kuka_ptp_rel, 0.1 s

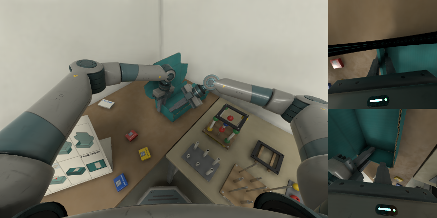R joints 67 44 -80 102 -75 53 -80, 573 -66 89, -5 71 -70, -83 -42 -37, 0. L joints 85 6 -104 73 -89 84 -73, 630 1 29, -9 15 -98, 64 -75 -17, 18. Torso joints 755. Base. Head -2 50. Camera 130 -3 626, 64 -2 -77, -4 -100 0

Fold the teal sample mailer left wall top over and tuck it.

L: GRIP(9.0)
